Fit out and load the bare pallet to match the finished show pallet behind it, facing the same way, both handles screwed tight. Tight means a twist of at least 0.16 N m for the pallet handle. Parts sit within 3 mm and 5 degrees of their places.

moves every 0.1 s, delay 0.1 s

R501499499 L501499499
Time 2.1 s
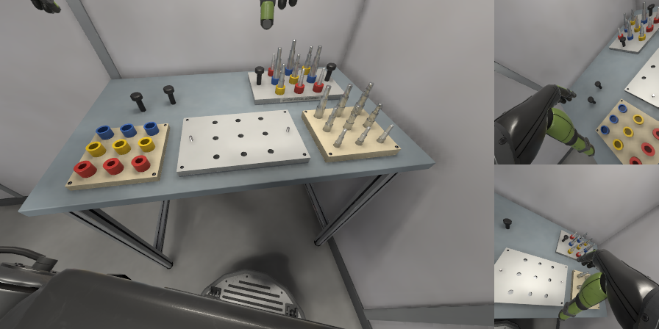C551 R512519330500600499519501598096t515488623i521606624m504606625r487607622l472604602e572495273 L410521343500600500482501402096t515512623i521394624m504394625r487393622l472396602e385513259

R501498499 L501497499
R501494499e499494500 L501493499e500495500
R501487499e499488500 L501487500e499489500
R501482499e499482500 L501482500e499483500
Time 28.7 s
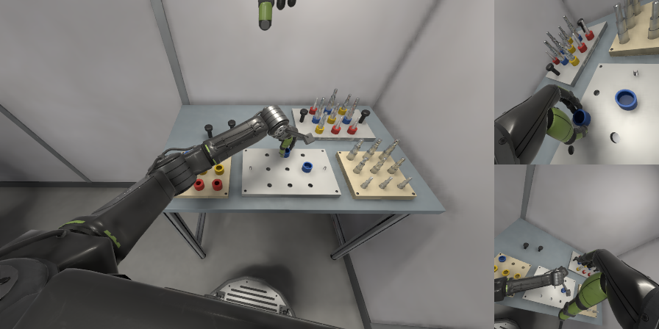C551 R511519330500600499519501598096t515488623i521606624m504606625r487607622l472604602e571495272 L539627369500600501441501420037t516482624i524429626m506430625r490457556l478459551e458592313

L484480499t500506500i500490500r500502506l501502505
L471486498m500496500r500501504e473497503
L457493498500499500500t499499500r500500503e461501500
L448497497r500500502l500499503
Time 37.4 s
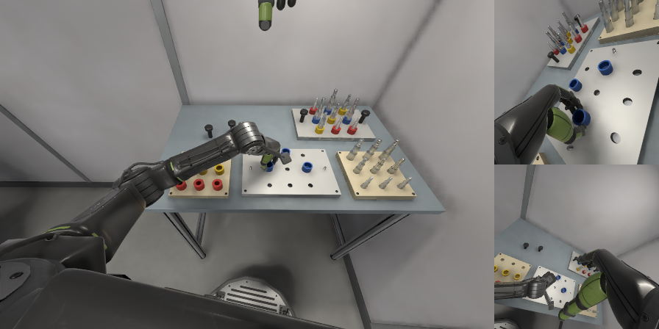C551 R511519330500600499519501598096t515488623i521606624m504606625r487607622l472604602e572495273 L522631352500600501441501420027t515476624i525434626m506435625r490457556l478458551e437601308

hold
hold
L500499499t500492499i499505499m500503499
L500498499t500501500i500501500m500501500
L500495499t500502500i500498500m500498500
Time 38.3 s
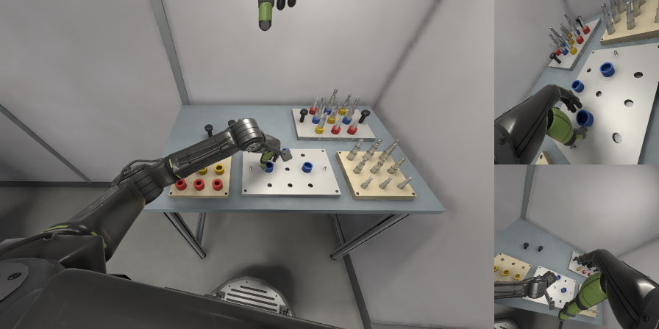C551 R511519330500600499519501598096t515488623i521606624m504606625r487607622l472604602e571495273 L521625352500600501441501419047t515485624i525423626m506424625r490458557l478459552e436598310

L472487497500499500500i499497500r500501503l501502506
L458494497500498500500t500499500r500499505
L449497497500498500500r500501505l500500503
L446498496500497500500r500501505l500500502
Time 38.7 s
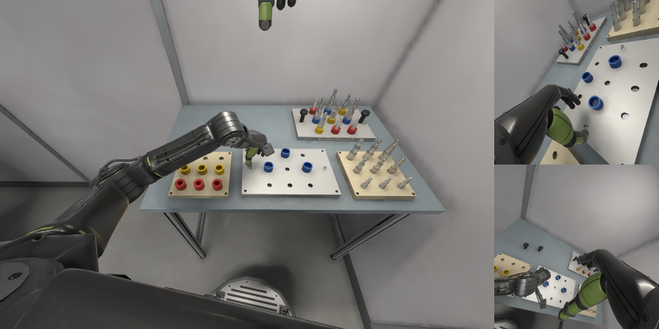C551 R511519330500600499519501598096t515488623i521606624m504606625r487607622l472604602e572495273 L504621351500600501443501418052t515487624i524419626m506420625r490459563l478460558e421596306

L446499496
L450502496500498501500
L456505496500498501500
L470509497l501500501
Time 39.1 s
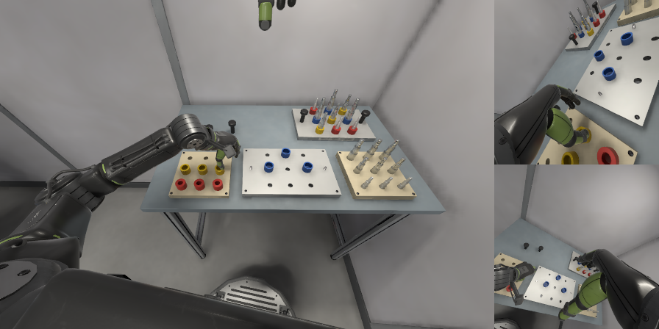C551 R511519330500600499519501598096t515488623i521606624m504606625r487607622l472604602e572495273 L480623350500600501446501416052t515487624i524420626m506420625r490460566l478461559e403593296

L483511498
L494508499
L499503500
hold
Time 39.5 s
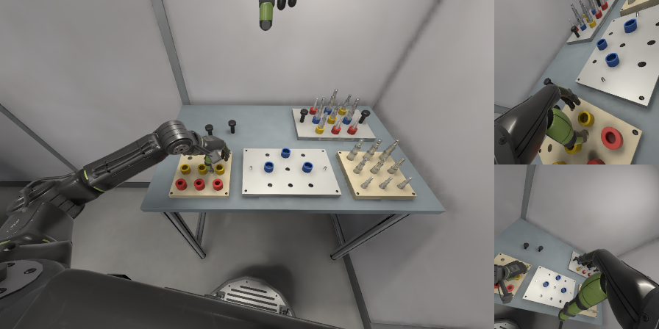C551 R511519330500600499519501598096t515488623i521606624m504606625r487607622l472604602e572495273 L477626350500600501446501416052t515487624i524420626m506420625r490460566l479461560e399593292

hold
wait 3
L502499498
hold
hold
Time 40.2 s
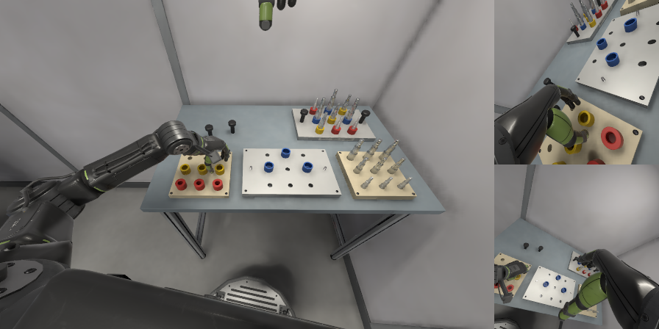C551 R511519330500600499519501598096t515488623i521606624m504606625r487607622l472604602e572495273 L478626350500600501446501416052t515487624i524420626m506420625r490460566l479461560e399593292

hold
L501504499t500495500i500505500m500505500
L501509499500499500500
L501511499t500495500i500505499e499501499
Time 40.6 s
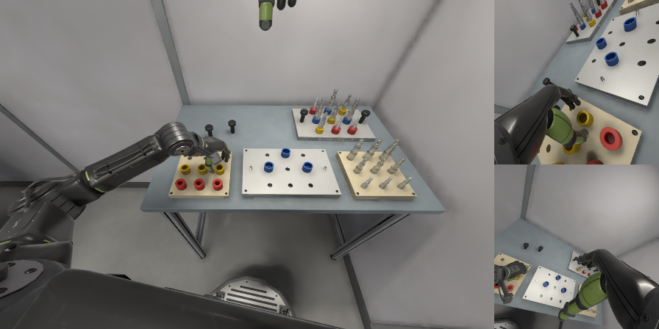C551 R511519330500600499519501598096t515488623i521606624m504606625r487607622l472604602e572495273 L478629350500600501447501415046t515484624i524423626m506423625r490460566l479461560e399594292

L501509499t500496500i500506499m500505500
L500506499500500500500t500496500i500506500
Lt500496500m500505500
L501500499t500496500i500504500m500505500
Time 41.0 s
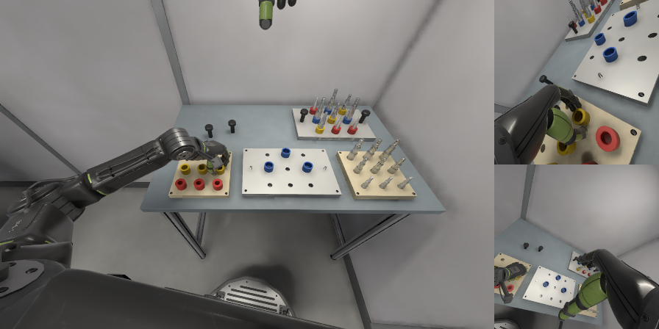C551 R511519330500600499519501598096t515488623i521606624m504606625r487607622l472604602e572495273 L478632350500600501447501415034t515479624i524430626m506429625r490460566l479461560e399594291

Lt500496500i500505500m500505500
Lt500496500i500505500m500505500
L501498499t500501500i499500500m500505500
L501496499t500499500i500501500m501500500
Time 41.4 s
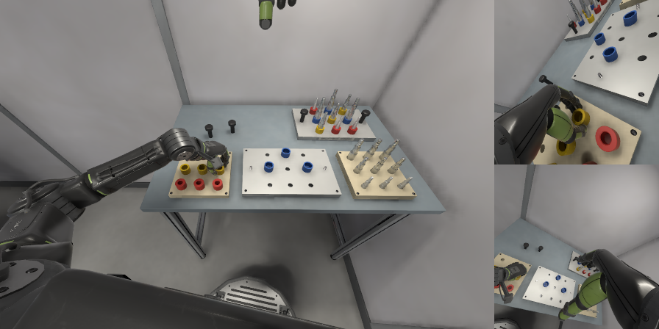C551 R511519330500600499519501598096t515488623i521606624m504606625r487607622l472604602e572495273 L478632350500600501447501415030t515478625i523432626m506434626r490460566l479461560e399594291

L501491499t501493499i500504499m500501499r500500499l500500499
L501481499t501486497i500507498m500503498r500500497l500500497
L503473500t501488497
L511470501m500505499r500500497
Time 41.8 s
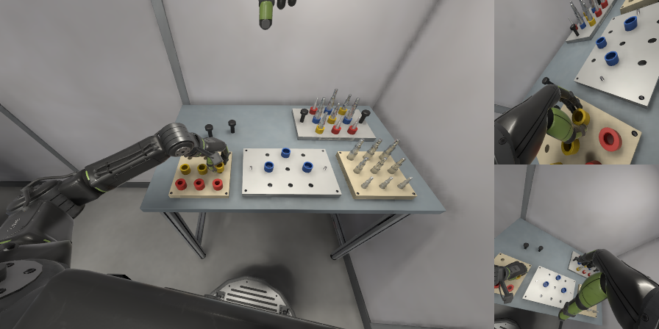C551 R511519330500600499519501598096t515488623i521606624m504606625r487607622l472604602e572495273 L479623351500600501447501415028t515476624i524433625m506434625r490460564l479460557e399592293

L522472504500501500500t501489498i499507499r500500497l501499498
L535481507r500500497l501499498
L544491510500502500500m500505498r500500497l501499498
L549497511t501488497r500500497l500500498
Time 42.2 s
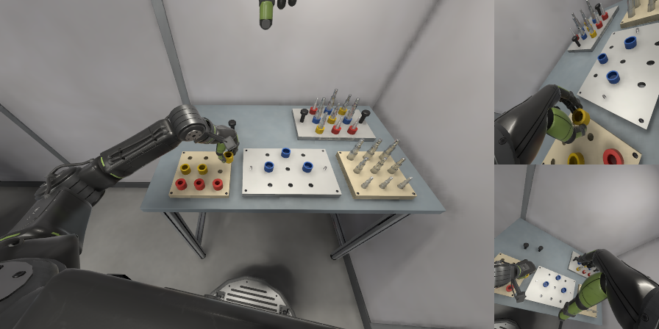C551 R511519330500600499519501598096t515488623i521606624m504606625r487607622l472604602e572495273 L494617354500600501445501416027t515476624i524433626m506434625r490460560l479459555e412592303

L551498511500502500500l500500498
L552498511500502500500t501486497i499508498m500505498r500499497l500500498
L551498511501503500500t502485497m500506498l500500498
L551499511501503500500l500499498
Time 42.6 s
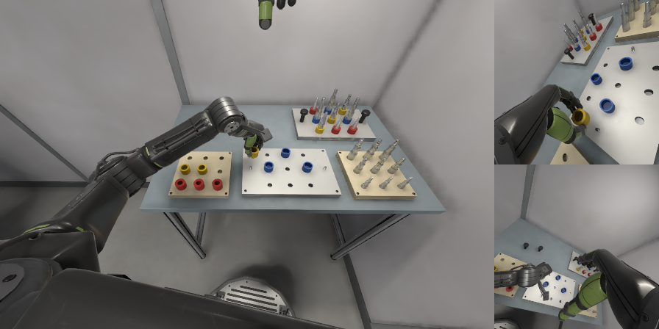C551 R511519330500600499519501598096t515488623i521606624m504606625r487607622l472604602e571495272 L514617359500600500443500418027t515476624i524433626m506434625r490459558l479459552e432593312

L551499511501503500500r499499499
L551499511
L551499511501502499500
L551500511501502499500r500499499
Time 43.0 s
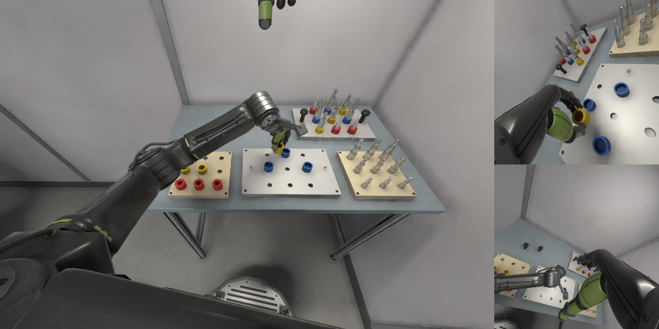C551 R511519330500600499519501598096t515488623i521606624m504606625r487607622l472604602e571495272 L536617364499600500440500420027t515476624i525433626m507434625r490459557l478458551e453589315

L549503511
L543510510501501500500e542484498
L534516508e532483498
L521517505e519488499
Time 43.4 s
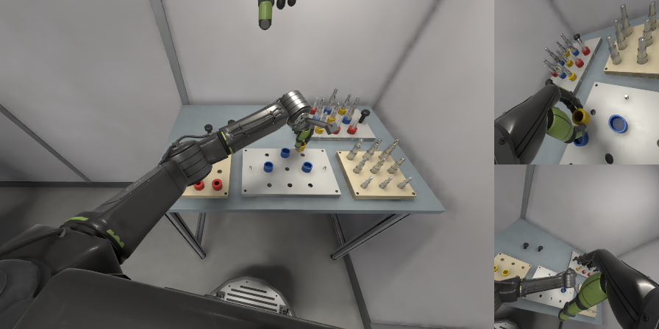C551 R511519330500600499519501598096t515488623i521606624m504606625r487607622l472604602e571495272 L555622369499600501438500422027t515476624i525433626m507434625r490458556l478458551e471583315

L509515502i498509498r500499500e507493500
L501509501e501496501
L499502500e499497501
L498500499500500499500
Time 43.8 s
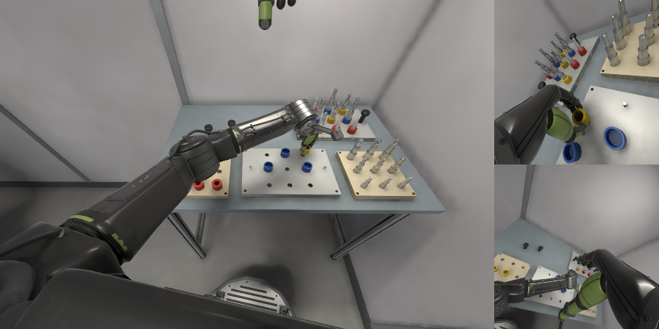C551 R511519330500600499519501598096t515488623i521606624m504606625r487607622l472604602e571495272 L557625369499600501438501421027t515476624i524433626m507434625r490457556l478458551e474580315

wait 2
L500499499
hold
L499500499
L499502499e500497501
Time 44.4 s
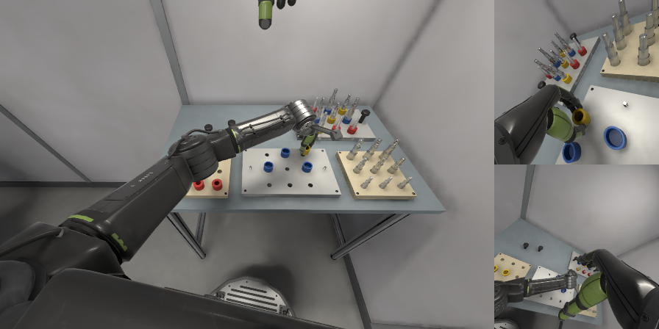C551 R511519330500600499519501598096t515488623i521606624m504606625r487607622l472604602e571495272 L557626369500600501438501421027t515476624i524433626m507434625r490457556l478458551e473580315

L499503499e499494502
L499503499e500496501
L499503499e501497501
L499504499e501497501
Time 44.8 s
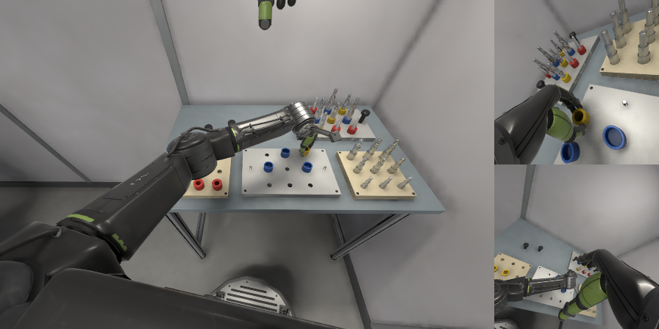C551 R511519330500600499519501598096t515488623i521606624m504606625r487607622l472604602e571495272 L557628369500600501438501421027t515476624i524433626m507434625r490457556l478458551e473579316

L499504499e501498501
L500504499e501498500
L500504499e501499499
L499503499e501497500
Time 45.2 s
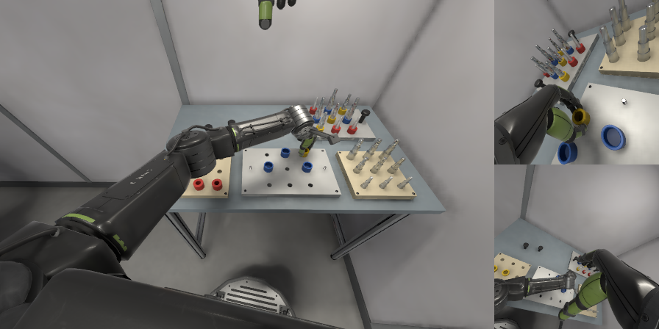C551 R511519330500600499519501598096t515488623i521606624m504606625r487607622l472604602e571495272 L557630370500600501438501421027t516476624i524433626m507434625r490457556l478458551e473578316

hold
hold
hold
L500500498t501492499i499505499m500503499
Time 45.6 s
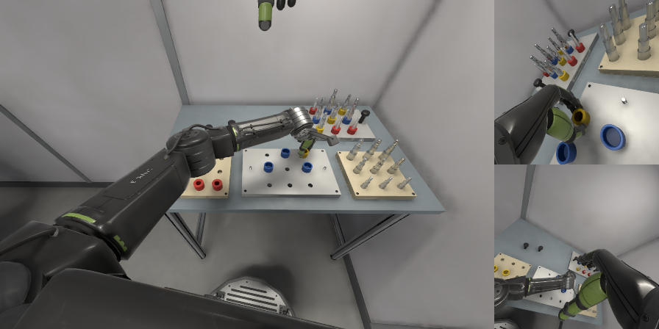C551 R511519330500600499519501598096t515488623i521606624m504606625r487607622l472604602e571495273 L557631370500600501438501421027t515476624i524434626m507434625r490457556l478458551e473577317

L500499498t500499500i500500501m500500501e501496501
L500497498t500502500i500498500m500498500e500492502
L499493499t500504500i500496500m500496500e500491503
L499484499t500510499i500488498m500489499r500501502l500501501
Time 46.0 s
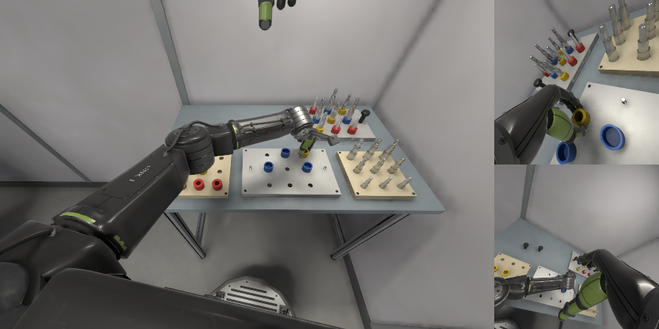C551 R511519330500600499519501598096t515488623i521606624m504606625r487607622l472604602e571495272 L557629370500600501438501421032t515478625i524431626m507432625r490457556l478458551e472574317

L496477498t500512500i500486499m500487500r500502504l501503503
L487479496t500507500i500490499m500490500r500501503l500502505
L476485494t500502500i500497500r500501506
L463492492m500499500l500500503
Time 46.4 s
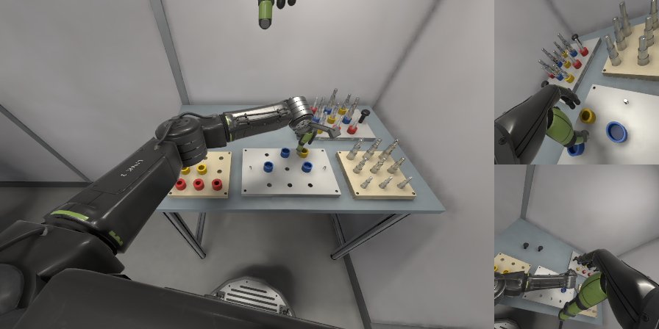C551 R511519330500600499519501598096t515488623i521606624m504606625r487607622l472604602e571495272 L551622368500600502438501421054t515488625i524419625m507420625r490459560l478461555e464571320

L453496490499499500500t500499500r500501505
L449499489t500499500r500500502l501500502
L448500488500498500500r500500502
L448499488500498500500l500500502
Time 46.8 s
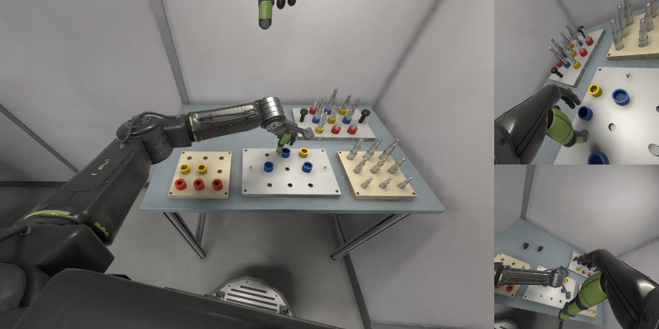C551 R511519330500600499519501598096t515488623i521606624m504606625r487607622l472604602e571495272 L531621364501600502440502420053t515487624i524419625m507419625r490459565l479461558e442573321

L448499489499498501500l500500502
L449500489499498501500
L449500488500498500500
L449499488500498500500e452495481
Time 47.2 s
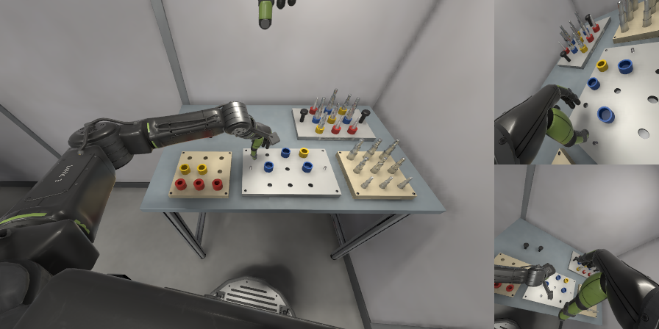C551 R511519330500600499519501598096t515488623i521606624m504606625r487607622l472604602e572495272 L508621360501600502442502418052t515487624i524419625m507419625r490459566l479461560e421574315

L449499488499497500500
L449499489
L449500489499498501500
L450499489
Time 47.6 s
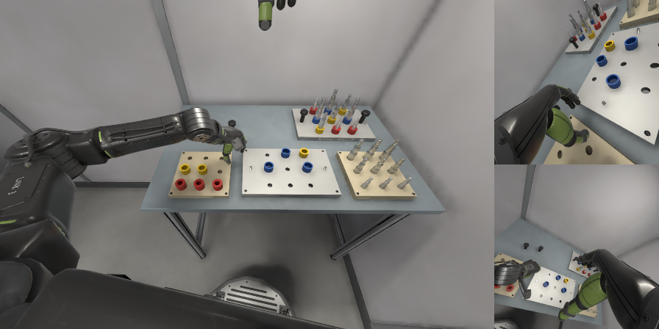C551 R511519330500600499519501598096t515488623i521606624m504606625r487607622l472604602e572495273 L486621355501600501445501416052t515487624i524419625m507419625r490459566l479461560e401571305

L451499489500499500500
L455502490500499500500
L461506490
L474509493
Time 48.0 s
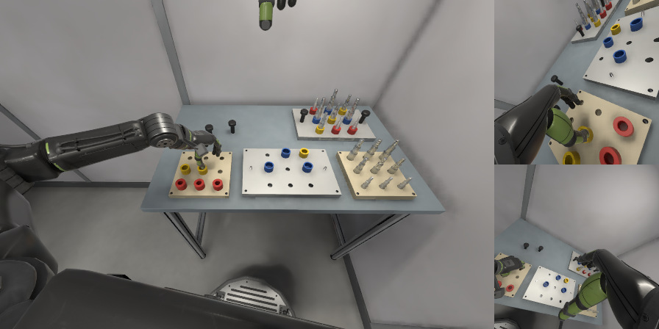C551 R511519330500600499519501598096t515488623i521606624m504606625r487607622l472604602e572495273 L464623351501600501447501415052t515487624i524419625m507419625r490459566l479461560e387568291

L486511496
L495507499
L499503499
hold
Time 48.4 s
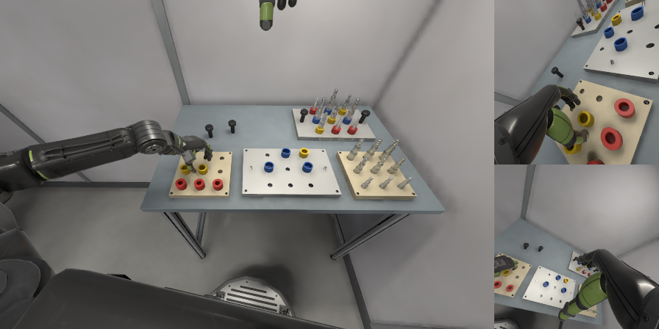C551 R511519330500600499519501598096t515488623i521606624m504606625r487607622l472604602e572495273 L462626350500600501446501416052t515487624i524419625m507419625r490459566l479461560e385568288

hold
hold
L501504499t500495500i500505500m500505500
L501509499
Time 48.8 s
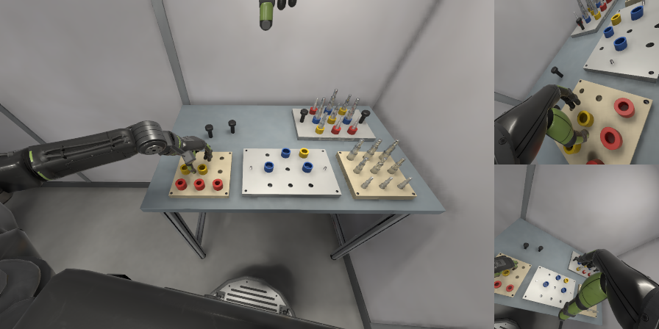C551 R511519330500600499519501598096t515488623i521606624m504606625r487607622l472604602e572495273 L462628350500600501446501416048t515485624i524422625m507422625r490459566l479461560e385569288

L501511499t500495500i500505500m500505500e502502502
L501510499t500496500i500505500m500505500e501499502
L501506499t500496500i500505500m500505500e501501501
L501502499t500496500i500505500m500505500
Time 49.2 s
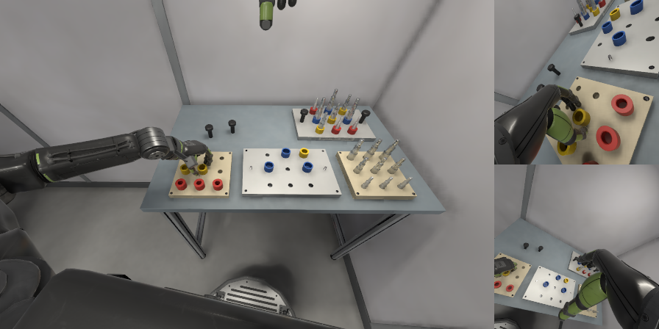C551 R511519330500600499519501598096t515488623i521606624m504606625r487607622l472604602e572495273 L462632350500600501446501416038t515480624i524427625m507427625r490459566l479461560e386569289

L500500499t500496500i500505500m500505500
Lt500496500i500505500m500505500
Lt500496500i500505500m500505500
L501498499t499500500i500501500m500505500
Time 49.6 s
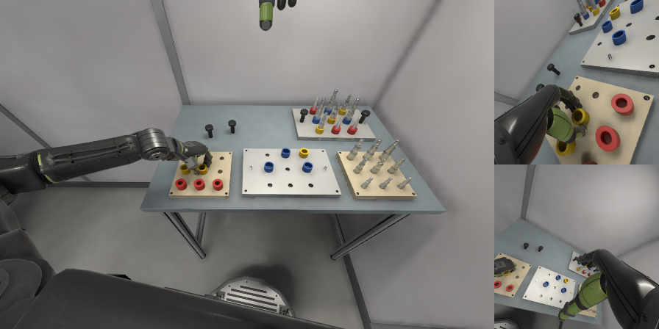C551 R511519330500600499519501598096t515488623i521606624m504606625r487607622l472604602e572495273 L462632350500600501446501416030t515477625i524432626m507433626r490459566l479461560e386569289

L501495499t500496499i499502499m500501499
L501491499t500490498i499504499m500503498r500500498l500500498
L502480499t501488497r500500497l501500497
L505470499t501489498i499505499
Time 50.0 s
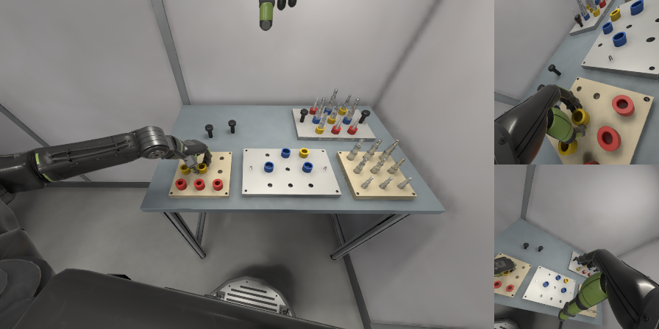C551 R511519330500600499519501598096t515488623i521606624m504606625r487607622l472604602e572495273 L462628350501600501447501415028t515476624i524433625m507433625r490459564l479461558e385568288

L515469499i499506499m499505499r500500497l501499497
L527473499r500500497
L541483500500501500500l500500498
L551493501500502500500t501489498m500505498r500500497l500500498e532507534
